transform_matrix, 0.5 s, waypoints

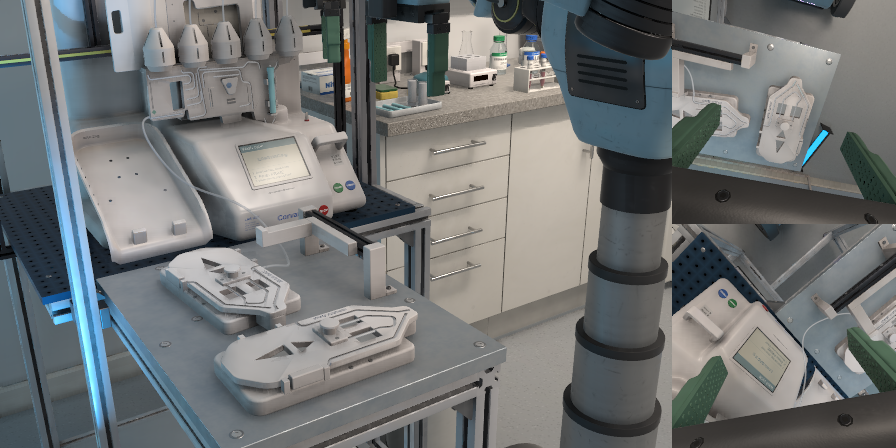R 313 -402 318, 4 9 -100, 44 89 10, 110. L 420 -35 338, 0 0 -100, 0 100 0, 110. Camera 980 737 511, -47 -81 -36, -86 51 -3
right matrix: -0.896 0.441 0.045 0.313 0.443 0.892 0.085 -0.402 -0.002 0.096 -0.995 0.318; gripper: 0.110
left matrix: -1.000 -0.001 0.000 0.420 -0.001 1.000 0.000 -0.035 0.000 0.000 -1.000 0.338; gripper: 0.110

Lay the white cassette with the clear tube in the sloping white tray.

right matrix: -0.432 0.894 0.115 0.319 0.889 0.402 0.219 -0.392 0.149 0.197 -0.969 0.310
left matrix: -1.000 -0.001 0.000 0.420 -0.001 1.000 0.000 -0.036 0.000 0.000 -1.000 0.338
